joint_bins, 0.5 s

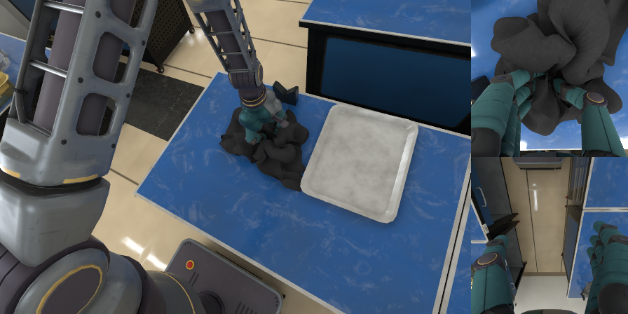R joints -38 51 -18 80 -5 59 -62, 712 116 348, 0 0 -100, 0 100 0, 202, tips 0 -119 232, 37 116 235, 0 116 235, -37 116 235. L joints 90 37 -2 111 18 8 -31, 21 784 13, 1 7 -100, -22 -97 -7, 15, tips 0 20 229, 37 -18 232, 0 -23 234, -37 -24 234. Torso joints 236. Camera 338 352 867, -39 30 -87, 85 48 -22

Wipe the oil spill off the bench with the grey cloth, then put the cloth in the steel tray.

128 128 128 128 128 128 128 255 128 128 128 128 128 128 128 128 128 128 128 128 139 126 137 140 127 118 123 0 128 128 128 128 128 128 128 128 128 128 128 128 128
